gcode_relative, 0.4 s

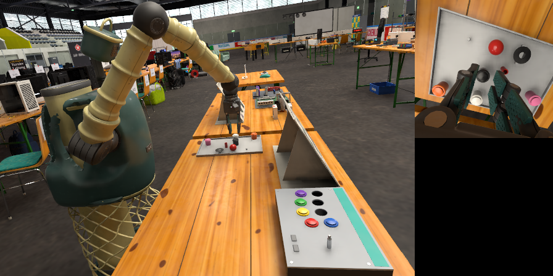R 598 159 98, 0 -1 -100, -100 -2 0, 29. Base. Camera 727 -1064 515, -21 92 -34, 98 17 -13

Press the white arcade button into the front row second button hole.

G91 G1 X-6.2 Y65.3 Z-7.9
